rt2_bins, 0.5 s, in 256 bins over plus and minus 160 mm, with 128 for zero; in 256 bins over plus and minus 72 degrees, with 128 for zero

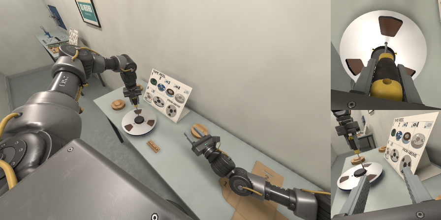R 496 96 210, 50 86 -9, 86 -50 0, 55. L 548 535 185, 0 0 -100, 68 -73 0, 33. Base. Head 30 46. Camera 119 40 747, 60 35 -72, 50 -87 0

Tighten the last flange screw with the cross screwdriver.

0 128 128 128 128 128 128 128 128 130 128 128 128 27 254 128 128 128 128 128
